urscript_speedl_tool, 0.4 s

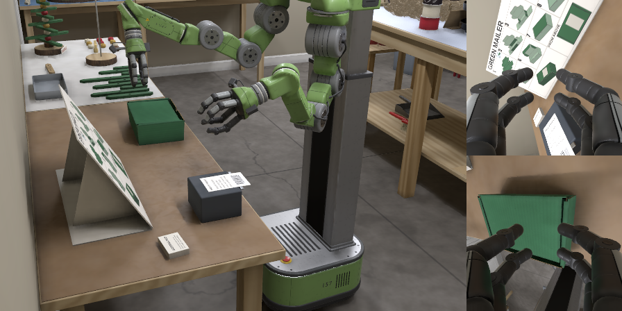R -331 585 1866, 14 90 -41, -27 44 86, 42, tips 19 -33 147, 18 25 147, -18 25 147, -18 -25 147. L -68 545 1388, -87 35 -34, 16 86 49, 28, tips 18 22 147, 18 -22 147, -18 -22 147, -18 22 147. Base. Camera 1574, 0 42 91, 100 -1 0

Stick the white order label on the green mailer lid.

speedl(in_tool([0.001, 0.001, 0.001, 0.00, 0.00, 0.00]), a=5) # right
rq_move(200) # right
set_thumb([0.000, 0.015, 0.000]) # right
set_index([0.000, -0.015, 0.000]) # right
set_middle([0.000, -0.015, 0.000]) # right
set_ring([0.000, 0.018, 0.000]) # right
speedl(in_tool([-0.216, 0.073, -0.071, 0.11, 0.02, 0.44]), a=5) # left
rq_move(187) # left
set_thumb([0.000, 0.005, 0.000]) # left
set_index([0.000, -0.009, 0.000]) # left
set_middle([0.000, -0.009, 0.000]) # left
set_ring([0.000, 0.004, 0.000]) # left
set_base([0.000, 0.000, 0.000])
